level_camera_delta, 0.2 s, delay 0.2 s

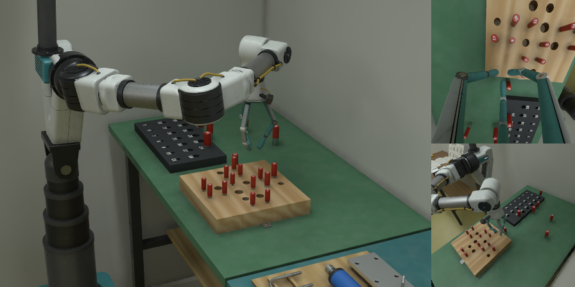R 108 842 1905, 0 100 -1, -100 0 2, 25, tips 0 -19 200, 16 10 199, -16 9 199. Base. Camera 1819, 0 40 92, 100 0 0

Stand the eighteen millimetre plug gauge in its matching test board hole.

R453525548501500500501t500500500i501500500m500500500 B500500500
